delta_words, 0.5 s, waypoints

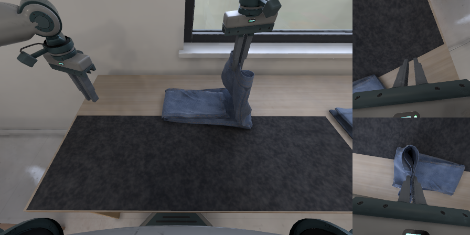R 216 297 464, 11 99 0, -99 11 1, 7. L -315 382 397, 0 100 0, -94 0 35, 16. Base. Head 0 52. Camera 554, 0 79 62, 100 0 0

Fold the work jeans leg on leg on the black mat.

R left 3 up 1 tipaway 0 close 1 L left 3 down 1 B500500500
